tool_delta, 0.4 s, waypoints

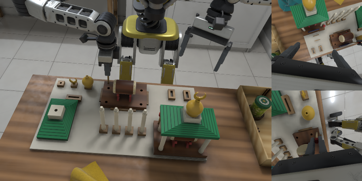R -74 599 611, 0 100 0, 4 0 100, 14. L 229 444 521, -19 94 -29, -85 0 53, 110. Base. Camera 701, 5 76 65, 100 -6 0

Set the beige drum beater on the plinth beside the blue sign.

R500500503500500500486 L500500500 B500500500
